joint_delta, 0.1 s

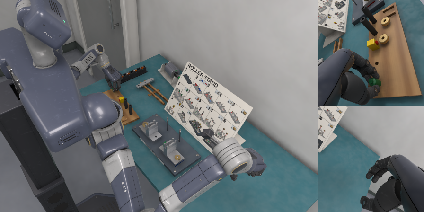R joints 97 69 -49 95 78 -94 -14, 370 -519 368, 0 0 -100, 100 0 0, 37, tips 15 21 124, 24 73 125, 6 73 125, -10 41 66, -22 39 60. L joints 63 34 -38 59 56 -98 -105, 418 389 37, 0 0 -100, -26 97 0, 9, tips 15 -32 124, 25 -56 126, 6 -57 125, -10 -40 62, -21 -39 56. Torso joints 735. Base. Camera -109 -733 1130, 42 56 -71, 79 -61 0

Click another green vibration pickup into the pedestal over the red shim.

R500500500500500500500501t500500500i500500500m501499500r500500500l500500500 L505503492508506496508491t502481494i497511496m499509496r500500497l500500499
